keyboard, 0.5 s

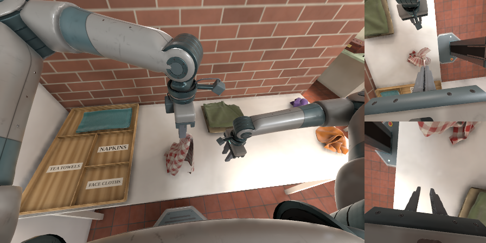R 236 665 303, 0 100 0, -15 0 99, 32. L 0 380 256, 0 100 0, 11 0 -99, 2. Base. Head -7 51. Camera 1577, 0 78 63, 100 0 0

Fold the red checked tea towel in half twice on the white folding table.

R> a1 L> a1 x1
